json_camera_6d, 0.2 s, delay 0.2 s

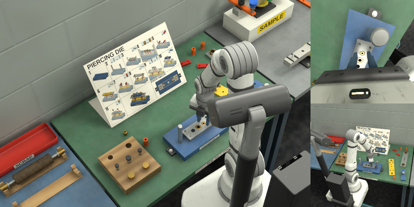R 200 70 1882, 5 65 76, 87 34 -35, 29. Base. Camera 1556, -5 -65 -76
{"arm": {"position": [0.200, 0.070, 1.882], "rotation": [0.484, -0.683, 0.547, 0.874, 0.342, -0.346], "gripper": 0.029}, "base": [0.000, 0.000, 0.000]}

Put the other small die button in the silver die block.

{"arm": {"position": [0.137, 0.061, 1.867], "rotation": [0.484, -0.683, 0.547, 0.874, 0.343, -0.345], "gripper": 0.029}, "base": [0.000, 0.000, 0.000]}
